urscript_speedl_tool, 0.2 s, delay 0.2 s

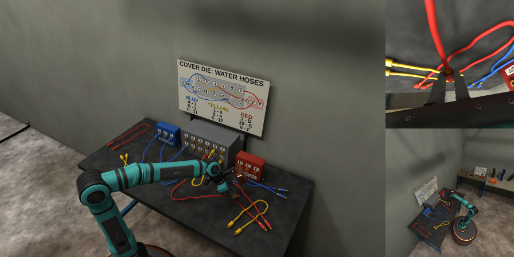R 208 1146 1052, 57 82 -4, 6 0 100, 17. Base. Camera 1220, 0 57 82, 100 0 0

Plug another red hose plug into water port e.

speedl(in_tool([-0.095, 0.115, 0.023, -0.53, 0.00, -0.75]), a=5)
rq_move(254)
set_base([0.000, 0.000, 0.00])
